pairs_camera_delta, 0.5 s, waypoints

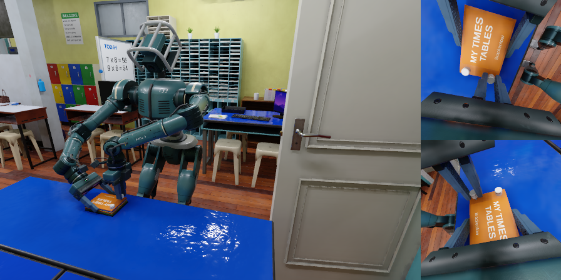R -425 245 837, 73 68 3, -26 32 -91, 90. L -358 219 838, -2 94 33, 26 -31 91, 16. Base. Camera 540, 1 -94 -33

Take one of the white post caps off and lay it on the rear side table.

R: position x=+0 y=+1 z=-1 rotation rx=+0.1 ry=-0.3 rz=-0.4 grip=-10 | L: position x=+0 y=-2 z=-1 rotation rx=+0.1 ry=+0.1 rz=+0.0 grip=-16
